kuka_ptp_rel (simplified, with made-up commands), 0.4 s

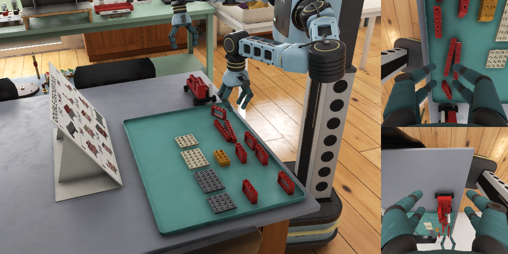R joints 58 58 -52 99 -86 95 24, 467 -239 922, -8 34 -94, -98 -21 0, 79, tips 19 -48 131, 19 48 131, -19 48 131, -19 -48 131. L joints 65 79 -74 136 -99 87 70, 336 261 876, 0 -1 -100, 97 23 0, 30, tips 18 23 131, 19 -23 131, -19 -23 131, -19 23 131. Torso joints 655. Base. Camera 574 1417 1510, -6 -85 -52, -100 9 -3

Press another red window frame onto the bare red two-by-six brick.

R: PTP_REL {A1 0.04, A2 -0.11, A3 -0.04, A4 -0.17, A5 -0.04, A6 0.04, A7 -0.05}
R: GRIP(79.8)
L: PTP_REL {A1 -3.90, A2 15.15, A3 -2.06, A4 -0.13, A5 0.49, A6 -9.10, A7 -12.71}
L: GRIP(30.2)
